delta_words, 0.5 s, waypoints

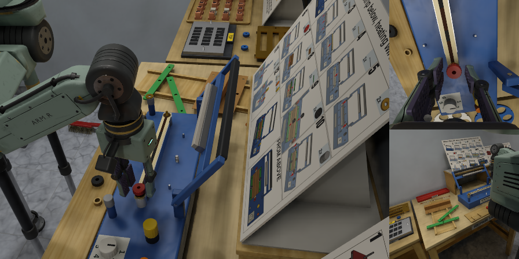R -125 545 493, 2 100 2, 94 -1 -34, 36. Base. Camera 660, -2 64 77, 100 4 0

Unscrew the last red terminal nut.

R right 0 cw 32 B500501500
